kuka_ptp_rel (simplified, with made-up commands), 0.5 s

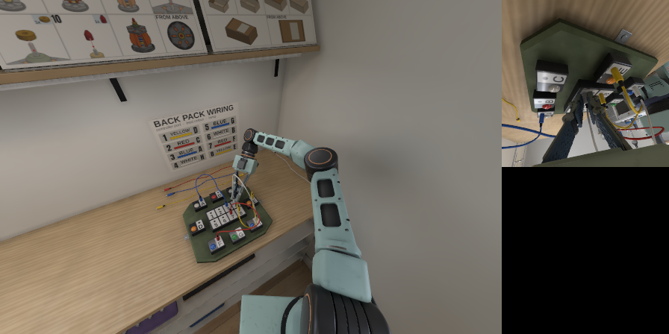R joints 14 83 70 61 -35 96 -116, 480 227 71, -63 26 -73, -39 -92 1, 11. Torso joints 380. Head 2 42. Camera 4 139 683, 74 3 -67, 4 -100 0

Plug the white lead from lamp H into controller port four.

PTP_REL {A1 -0.16, A2 0.21, A3 -0.14, A4 -0.31, A5 -0.06, A6 -0.02, A7 -0.22}
GRIP(22.7)
